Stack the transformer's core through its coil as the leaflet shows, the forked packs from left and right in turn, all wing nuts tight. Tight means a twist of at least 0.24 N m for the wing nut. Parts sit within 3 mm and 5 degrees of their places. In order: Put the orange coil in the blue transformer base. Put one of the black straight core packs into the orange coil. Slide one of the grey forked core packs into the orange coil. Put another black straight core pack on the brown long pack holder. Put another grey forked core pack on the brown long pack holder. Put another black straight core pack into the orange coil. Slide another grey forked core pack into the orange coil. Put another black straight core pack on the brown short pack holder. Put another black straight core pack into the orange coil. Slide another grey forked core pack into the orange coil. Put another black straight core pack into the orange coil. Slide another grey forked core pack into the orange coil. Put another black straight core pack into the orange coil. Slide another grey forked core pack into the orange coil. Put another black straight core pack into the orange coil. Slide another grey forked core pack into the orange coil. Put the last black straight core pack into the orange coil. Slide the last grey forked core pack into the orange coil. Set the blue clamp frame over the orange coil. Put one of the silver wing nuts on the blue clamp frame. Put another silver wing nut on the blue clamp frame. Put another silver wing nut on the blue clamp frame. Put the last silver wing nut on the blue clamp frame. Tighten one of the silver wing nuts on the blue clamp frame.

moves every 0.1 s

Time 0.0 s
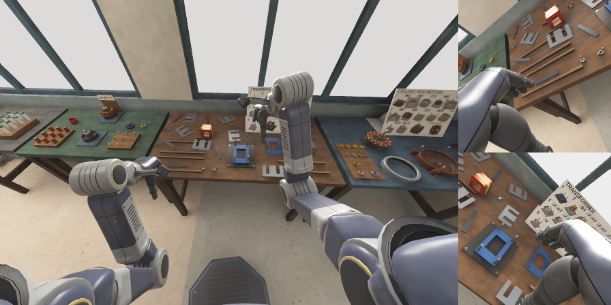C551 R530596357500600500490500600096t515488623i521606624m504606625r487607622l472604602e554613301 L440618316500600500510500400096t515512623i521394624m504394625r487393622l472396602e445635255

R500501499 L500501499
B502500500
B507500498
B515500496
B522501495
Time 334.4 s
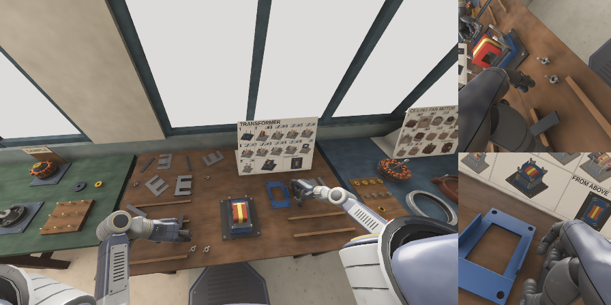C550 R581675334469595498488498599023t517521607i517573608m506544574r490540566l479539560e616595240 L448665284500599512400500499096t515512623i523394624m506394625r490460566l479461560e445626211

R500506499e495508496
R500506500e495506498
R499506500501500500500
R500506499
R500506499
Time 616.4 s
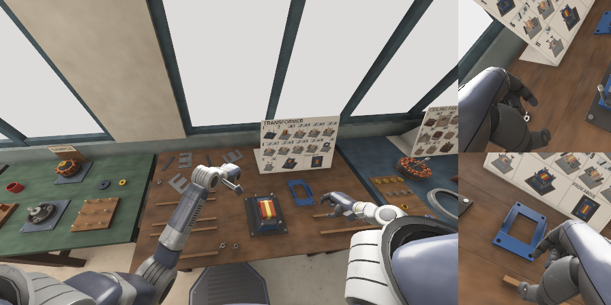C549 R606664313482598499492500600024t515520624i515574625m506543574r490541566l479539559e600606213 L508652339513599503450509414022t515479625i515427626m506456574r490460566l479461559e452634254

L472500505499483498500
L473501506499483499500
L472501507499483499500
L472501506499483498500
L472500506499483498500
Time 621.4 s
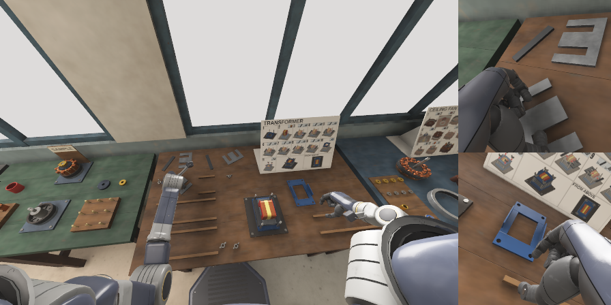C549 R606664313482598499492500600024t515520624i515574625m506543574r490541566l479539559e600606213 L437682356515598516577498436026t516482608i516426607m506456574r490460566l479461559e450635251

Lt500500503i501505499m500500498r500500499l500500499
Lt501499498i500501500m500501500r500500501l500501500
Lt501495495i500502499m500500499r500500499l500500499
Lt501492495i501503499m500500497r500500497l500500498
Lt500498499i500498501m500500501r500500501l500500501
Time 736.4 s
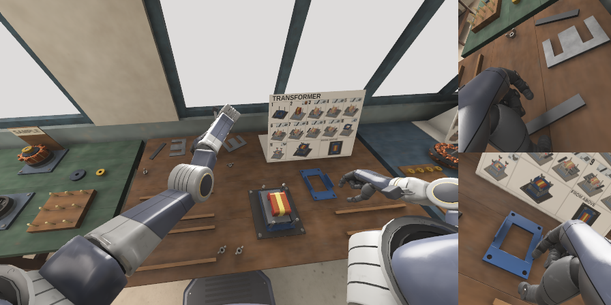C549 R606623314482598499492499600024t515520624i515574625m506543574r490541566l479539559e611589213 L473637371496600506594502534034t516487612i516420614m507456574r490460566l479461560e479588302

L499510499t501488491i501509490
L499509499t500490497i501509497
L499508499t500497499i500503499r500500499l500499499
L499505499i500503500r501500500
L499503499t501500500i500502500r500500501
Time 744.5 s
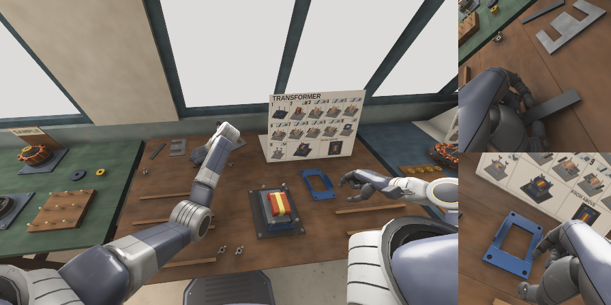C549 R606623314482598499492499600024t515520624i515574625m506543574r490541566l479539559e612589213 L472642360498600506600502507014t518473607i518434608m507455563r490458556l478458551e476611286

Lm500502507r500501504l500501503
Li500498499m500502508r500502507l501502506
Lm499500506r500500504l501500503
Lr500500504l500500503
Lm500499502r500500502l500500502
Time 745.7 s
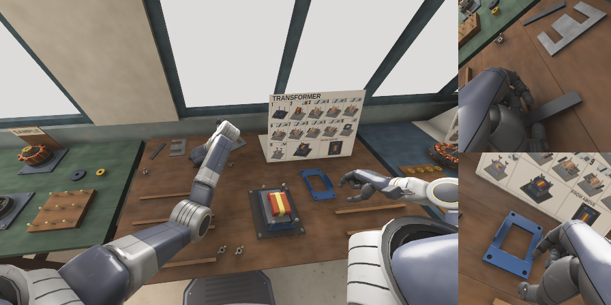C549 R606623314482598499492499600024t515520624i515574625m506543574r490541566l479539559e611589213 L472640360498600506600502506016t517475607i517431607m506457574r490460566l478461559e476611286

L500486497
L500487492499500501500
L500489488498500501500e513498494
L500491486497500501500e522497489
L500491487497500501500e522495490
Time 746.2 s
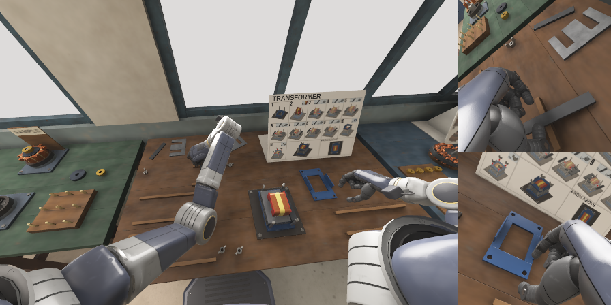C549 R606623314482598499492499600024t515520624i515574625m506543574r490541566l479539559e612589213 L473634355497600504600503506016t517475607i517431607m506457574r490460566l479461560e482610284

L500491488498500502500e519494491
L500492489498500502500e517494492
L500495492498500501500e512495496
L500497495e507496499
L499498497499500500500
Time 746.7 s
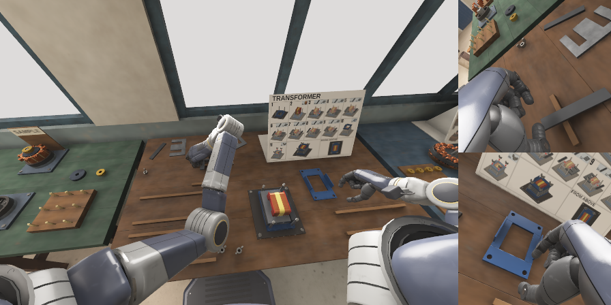C549 R606623314482598499492499600024t515520624i515574625m506543574r490541566l479539559e611589213 L473630351495600500600505506016t517475607i517431607m506457574r490460566l479461560e489608280

hold
hold
L500501499
Li500500501
Lt500502504i498496506
Lt500512513i497485515
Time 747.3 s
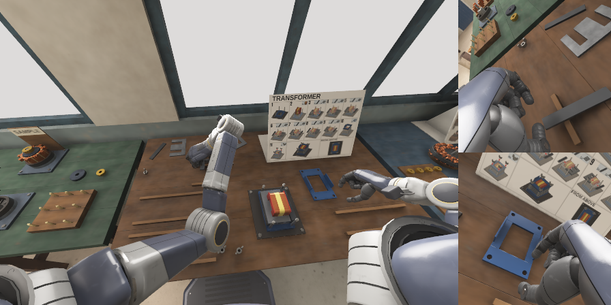C550 R603626311482598499493499600024t515520624i515574625m506543574r490541566l479539559e607592210 L470633348495600500600505505017t517475607i517430609m506457574r490460566l479461560e485611277

Lt501524517i498472516
Lt499531512i500470508
Lt500525504i501481501
Lt498514499i501492499
hold
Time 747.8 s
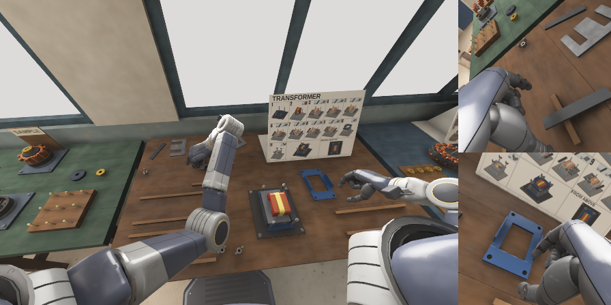C550 R603626311482598499493499600024t515520624i515574625m506543574r490541566l479539559e607592210 L470633348495600500600505505070t517510624i515395624m506457574r490460566l479461560e485611277

Lt498502499
Lt499496501i500504501
L499502499t499488501i499511501
L499505499t500484501i500512501e505498498
L500508500500499500500t500487500i500513500e507497497
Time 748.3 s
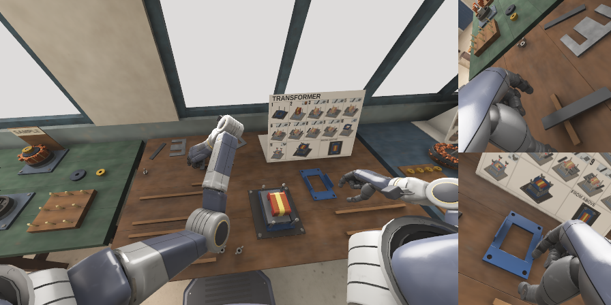C550 R603626311482598499493499600024t515520624i515574625m506543574r490541566l479539559e607592210 L470634348495600500600505505055t515501625i515405625m506457574r490460566l479461560e486611277

L501508500t500489500i500513500e505497498
L500507500t500487500i500513500e504498498
L500505499t500486500i500513500e504498498
Lt500488500i500512500e503498499
L499501499t500491500i500510500
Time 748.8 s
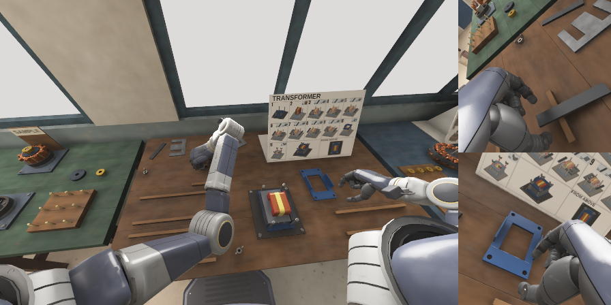C549 R606623314482598499492499600024t515520624i515574625m506543574r490541566l479539559e612589213 L474633351495600500600505507026t515482624i515425625m506457574r490460566l479461560e492607278

Lt500499500i500504500
Lt500498500i500503500
hold
Lt500499500i500501500
Lt500497500i500502500
Lt500493499i500507499m500500498r500500498l500499498
Lt500498500i500501500m500500501r500500501l500499500
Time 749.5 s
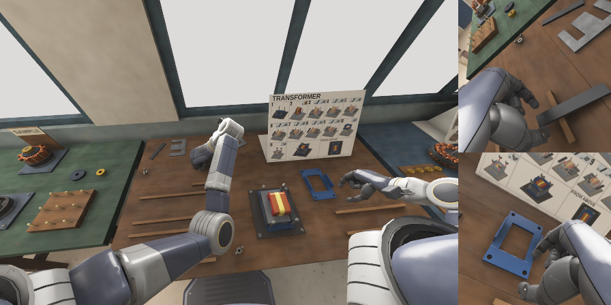C549 R606623314482598499492499600024t515520624i515574625m506543574r490541566l479539559e611589213 L473633351495600500600505507014t515474624i515434625m506457573r490460565l479461559e492607278

Lm500500501r500500501
Lr500500501l500500501
hold
Lt500501500
L499502499
L499504499e505498498
L498505498e507497497
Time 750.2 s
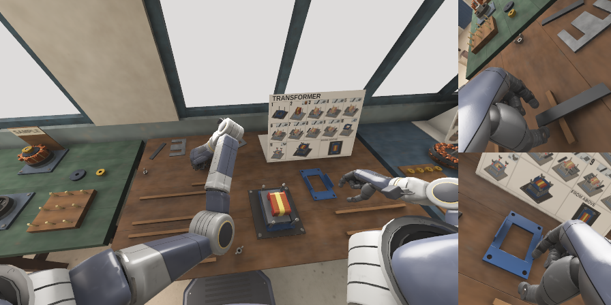C549 R606623314482598499492499600024t515520624i515574625m506543574r490541566l479539559e612589213 L473634351495600500600505507017t515476625i515431625m506457574r490460566l479461560e492607278

L499505498e505497497
L500505499501500499500e504497498
L500505499e504497498
L499505499e505497498
L499504499e504498499
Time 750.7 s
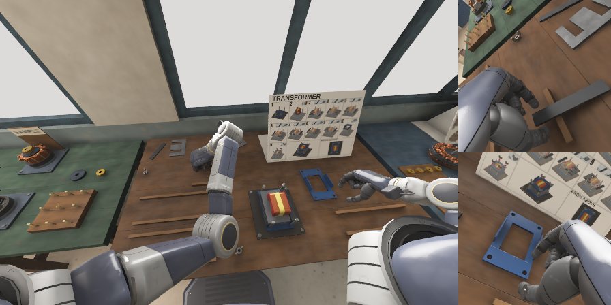C550 R603626311482598499493499600024t515520624i515574625m506543574r490541566l479539559e607592210 L470640348496600500600504506017t515476625i515431625m506457574r490460566l479461560e491609274

L499503498
L499502498
L499502499
hold
hold
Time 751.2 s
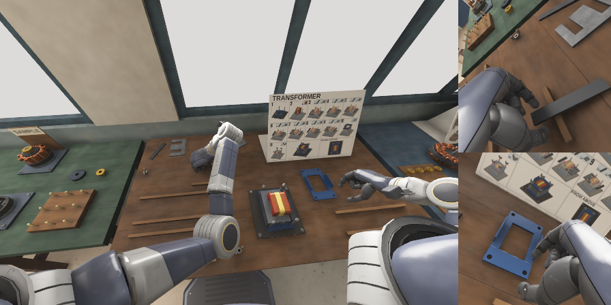C549 R606623314482598499492499600024t515520624i515574625m506543574r490541566l479539559e612589213 L473637351496600500600504507017t515476625i515431625m506457574r490460566l479461560e495606276

L499501500
L498502500
hold
hold
hold
Lt500494500i500504500
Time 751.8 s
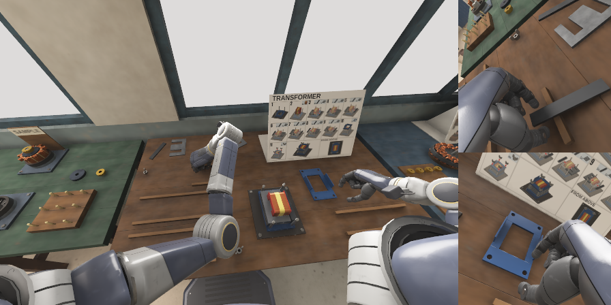C549 R606623314482598499492499600024t515520624i515574625m506543574r490541566l479539559e612589213 L473638351496600500600504507017t515476625i515431625m506457574r490460566l479461560e495606276

hold
Li500505500
Lt500495500i500505500
Li500505500
Lt500495500i500505500
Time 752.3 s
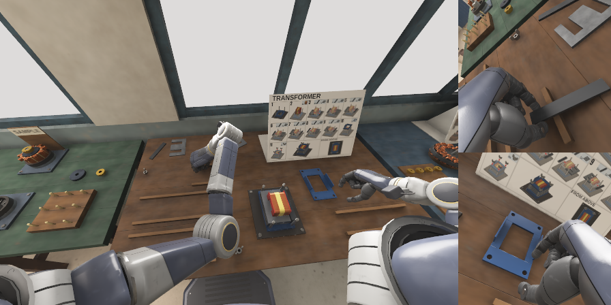C549 R606623314482598499492499600024t515520624i515574625m506543574r490541566l479539559e612589213 L473638351496600500600504507007t515469625i516437626m506457574r490460566l479461560e495606276

Lt500497499i500503499
Lt501492497i501507497m500500498r500500498l500500499
Lt501488496i502512496m500500497r500500497l500500497
Lt501487496i502512496r500500497
Lm500500497r500500497l501500497
Lm500500497r500500497l501499498
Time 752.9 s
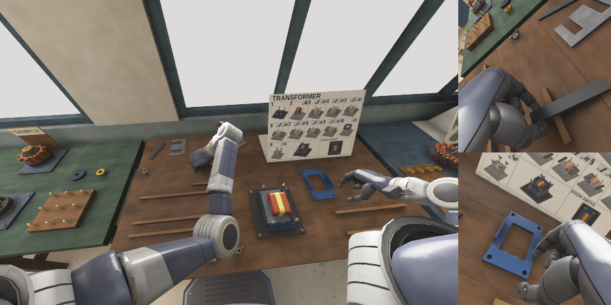C549 R606623314482598499492499600024t515520624i515574625m506543574r490541566l479539559e612589213 L473638351496600500600504507005t515468624i516439625m506456571r490460563l479460556e495606276

Lm500500497r500500497l501499498
Lm500500497r500500497l500500498
hold
Lm500500497r500499497l500500498
L499498500
L499495501m500500497l500499498
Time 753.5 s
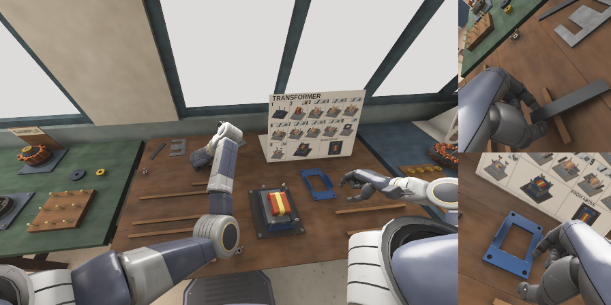C549 R606623314482598499492499600024t515520624i515574625m506543574r490541566l479539559e612589213 L473637351496600500600504507005t515468624i516439625m506456566r490459558l479460553e495606276

L499494501
L500493501m500499498r499499499
L500492502
L499494501
L499496500m500499499r500499499l500499499
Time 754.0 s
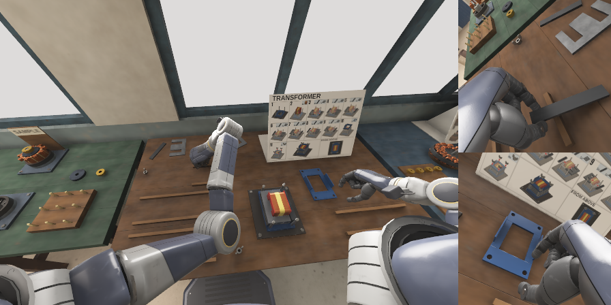C549 R606623314482598499492499600024t515520624i515574625m506543574r490541566l479539559e611589213 L473633352496600500600504507006t515468624i516439625m506455563r490458557l478459552e495604278

L499498500
hold
hold
L499499500
L499497501
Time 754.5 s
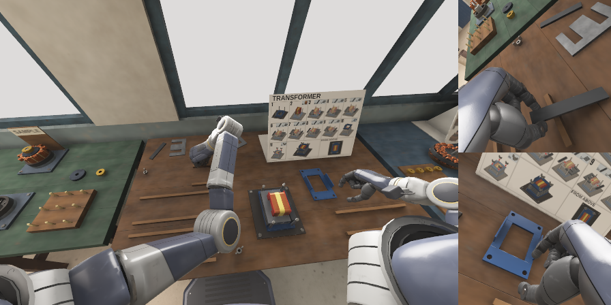C549 R606623314482598499492499600024t515520624i515574625m506543574r490541566l479539559e611589213 L473632353496600500600504507006t515468624i516439625m506454563r490458556l478458551e495604278

L499494502
L499493502
L498493503
L499493503
L499494503
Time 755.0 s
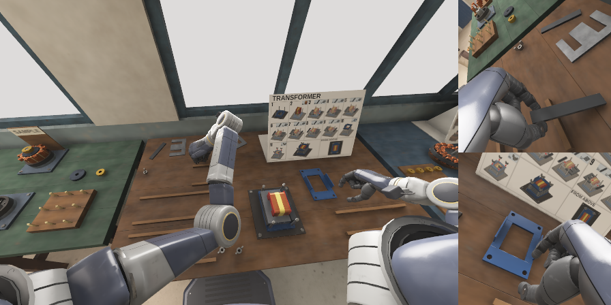C549 R606623314482598499492499600024t515520624i515574625m506543574r490541566l479539559e612589213 L473628355496600500600504507006t515468624i516439625m506454563r490458556l478458551e496601281

L499495503
L499496502
L500497501
hold
L499500500
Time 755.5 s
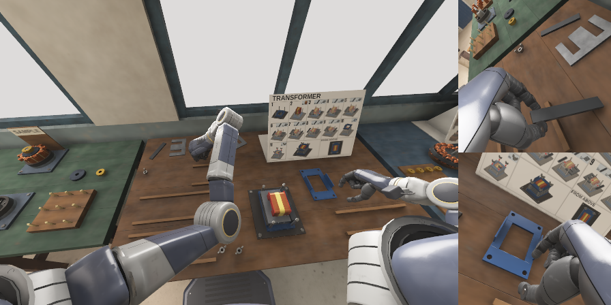C549 R606623314482598499492499600024t515520624i515574625m506543574r490541566l479539559e612589213 L473627356496600500600504507006t515468624i516439625m506454563r490458556l478458551e496600282

hold
hold
L499499500
L499497502
L499495504
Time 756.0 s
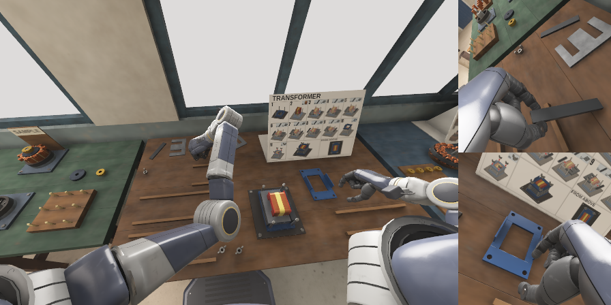C549 R606623314482598499492499600024t515520624i515574625m506543574r490541566l479539559e611589213 L473626357496600500600504507006t515468624i516439625m506454563r490458556l478458551e496599283

L499494505
L499494506
L498494506
L498494506
L499494507
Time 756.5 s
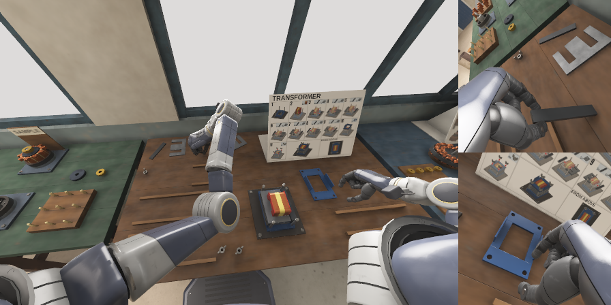C549 R606623314482598499492499600024t515520624i515574625m506543574r490541566l479539559e611589213 L472622361496600500600504507006t515468624i516439625m506454563r490458556l478458551e495595287

L499495507
L499495507
L499496506
L499495506
L499494505
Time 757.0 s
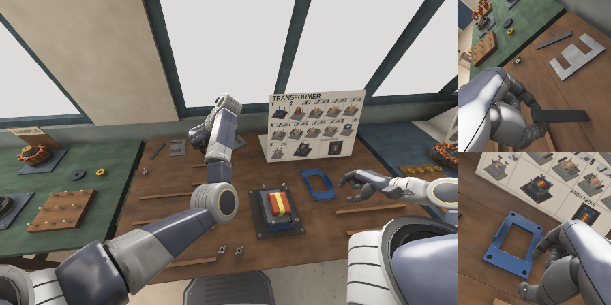C549 R606623314482598499492499600024t515520624i515574625m506543574r490541566l479539559e611589213 L472619365496600500600504507006t515468624i516439625m506454563r490458556l478458551e494591291

L500493504
L500493503
L499494502t503487496r500499500
L499495501
L499497500
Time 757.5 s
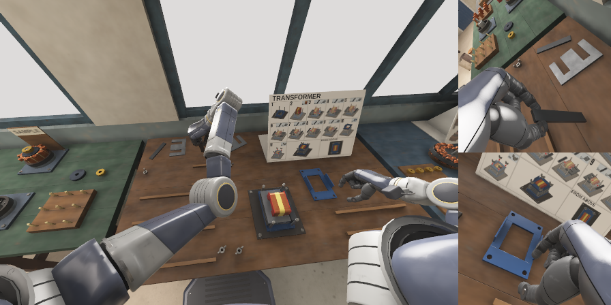C549 R606623314482598499492499600024t515520624i515574625m506543574r490541566l479539559e611589213 L472616367496600500600504507006t516468624i516439625m506454563r490457556l478458551e493588293

hold
L499500499
L500500499
hold
hold
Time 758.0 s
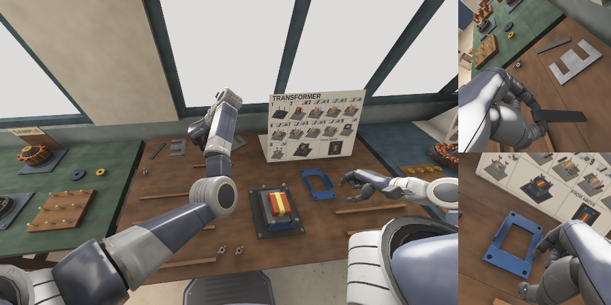C549 R606623314482598499492499600024t515520624i515574625m506543574r490541566l479539559e611589213 L472616367496600500600504507006t516467624i516439625m506454563r490457556l478458551e493588293

hold
R500501499 L499499499
Re499498501 L499496499t500488496e502492500
R499501499e498495500 L499492499e502487500
Re497493500 L499488498e501485501
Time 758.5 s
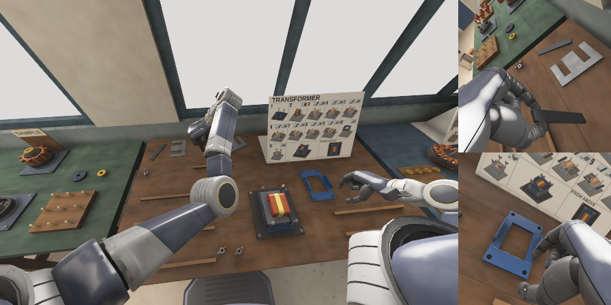C550 R603628311482598499493499600024t515520624i515574625m506543574r490541566l479539559e607593209 L470619365496600500600504506006t515468624i516439625m506454563r490457556l478458551e490590290

Re496492500 L499486498e500484501
Re495490500 L499483499e500481501
Re495489500 L499482499e500479501
Re495489500 L499482499e500480501
Re496490500 L499483499e499481501
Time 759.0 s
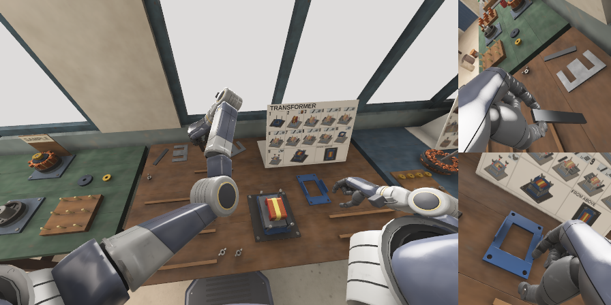C550 R601632313482598499492499600024t515520624i515574625m506543574r490541566l479539559e603592211 L468612366496600500600504506006t515468624i516439625m506454563r490457556l478458551e489584292

Re496490500 L499485499e499483501
Re497492500 L499488499e500485501
R499499499 L499492498e500489501
L500495498
L499498499
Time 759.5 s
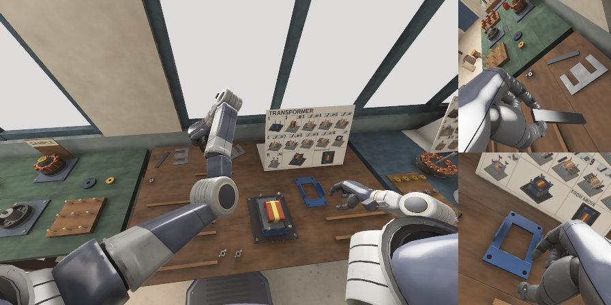C549 R604641312482598499492499600024t515520624i515574625m506543574r490541566l479539559e604598211 L471617365496600500600504507006t515468624i516439625m506454563r490457556l478458551e492588290

hold
hold
hold
L501500496500504500500
L503500493500508500500
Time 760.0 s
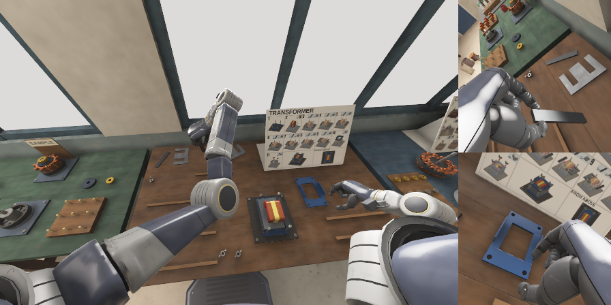C549 R604641312482598499492499600024t515520624i515574625m506543574r490541566l479539559e604598210 L471617364496600500600504503006t515468624i516439625m506454563r490457556l478458551e493589290

L504500491500511500500
L504499490500513500500
L504499489500514500500
L504500488500515500500
R499501499 L504500488500515500500
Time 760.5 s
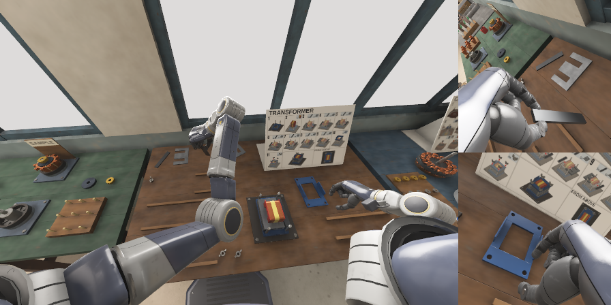C549 R604641312482598499492499600024t515520624i515574625m506543574r490541566l479539559e604598211 L474617359496600501597504477006t515468624i516439625m506454563r490457556l478458551e495598281

L504500489501515500500t502488496
L504501489500514500500
L504501489500514500500e503511485
L504500489500514500500
L505500489500515500500
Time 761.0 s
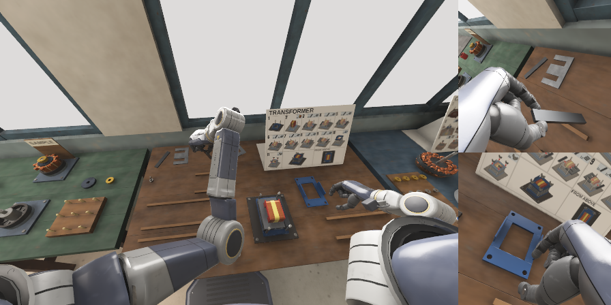C550 R603643315482598499492499600024t515520624i515574625m506543574r490541566l479539559e602600213 L475618356496600502587504451006t515468624i516439625m506454563r490457556l478458551e494607275

L504500490500515500500
L503499490500514500500
L504499489500514500500
L504500489500515500500
L504501489500515500500
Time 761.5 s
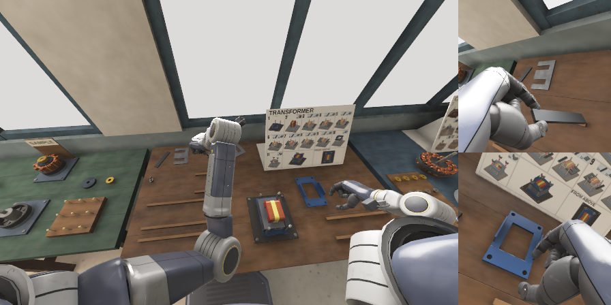C550 R603643315482598499492499600024t515520624i515574625m506543574r490541566l479539559e603600213 L478618351497600503570504428006t515468624i516439625m506454563r490457556l478458551e492614268

L504501489500514499500
L504501489500514499500
L503501489500514500500
L504500489500515500500
L504500489500515500500e497505490
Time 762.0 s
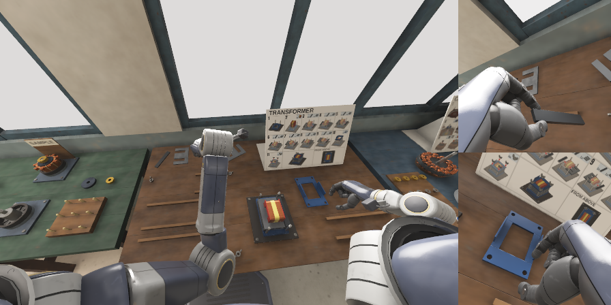C550 R603643315482598499492499600024t515520624i515574625m506543574r490541566l479539559e603600213 L481618346498600504547504412006t515467624i516439625m506454563r490457556l478458551e489619262

L504500488500514499500e497505491
L505501488500514499500e496506493
L504501489500514500500
L504500489500515500500
L504500489500515500500
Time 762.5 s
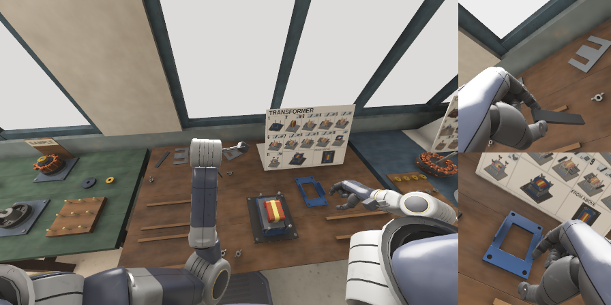C550 R603643315482598499492499600024t515520624i515574625m506543574r490541566l479539559e603600213 L483618340499600504521504402006t515467624i516439625m506454563r490457556l478458551e486623257

L505500490500514500500
L507500490500514499500
L508500489500515499500
L508501489500515500500
L509501489500514500500
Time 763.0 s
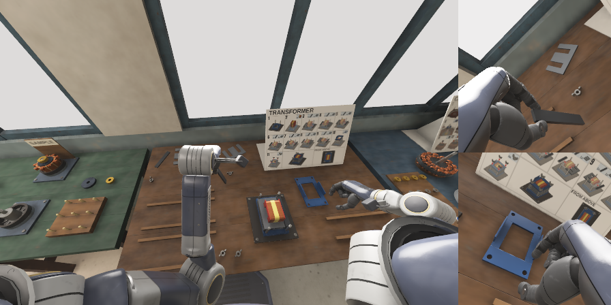C550 R603643315482598499492499600024t515520624i515574625m506543574r490541566l479539559e603600213 L488618335500600504493504400006t515467624i516439625m506454563r490457556l478458551e482625255

L509501489500514500500
L509500488500515500500
L509501488500515499500
L509501489500514499500
L509501489500514500500e501499498
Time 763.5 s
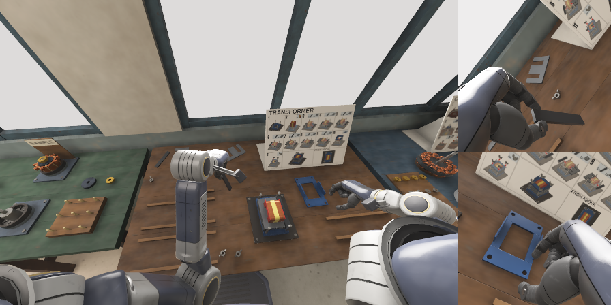C550 R603643315482598499492499600024t515520624i515574625m506543574r490541566l479539559e603600214 L494618329501600504466504406006t515467624i516439625m506454563r490457556l478458551e480627254

L510501488500515500500e502499498
L510501487500515500500
L509501488500514500500
L509500488500514499500
L509500488499515499500
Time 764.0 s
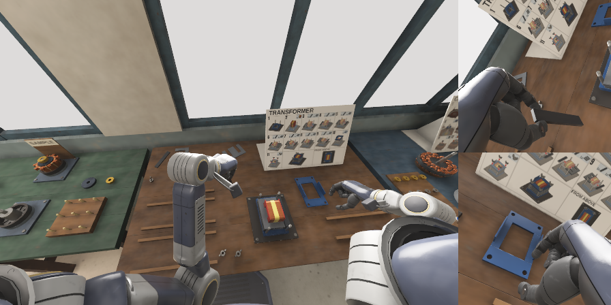C550 R603643315482598499492499600024t515520624i515574625m506543574r490541566l479539559e603600214 L499619323503600504441504419006t515467624i516439625m506454563r490457556l478458551e479628253

L509501488499515500500
L510501488500515500500
L509500488500514500500
L508500488500514500500
L509500488500515499500
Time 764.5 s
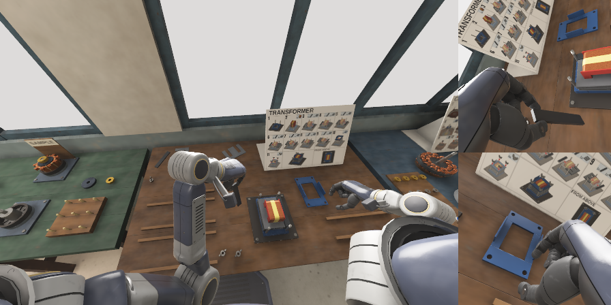C550 R603643315482598499492499600024t515520624i515574625m506543574r490541566l479539559e603600214 L505618317503600503421504439006t515467624i516439625m506454563r490457556l478458551e479628254

L509500489500514499500
L505500493500508500500
hold
hold
hold
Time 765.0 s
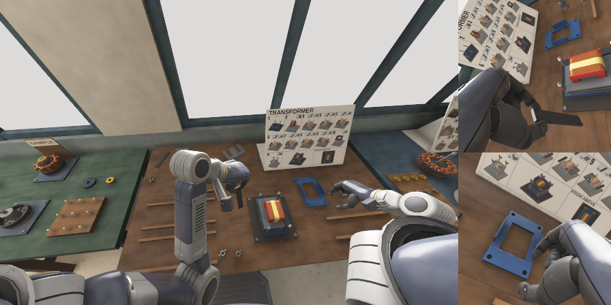C550 R603643315482598499492499600024t515520624i515574625m506543574r490541566l479539559e603600214 L507618315503600502415504447006t515467624i516439625m506454563r490457556l478458551e479627254

L503500494500506500500
L508501490500513500500e506497501
L510501488500515500500
L510500487500515500500
L509500488500514500500
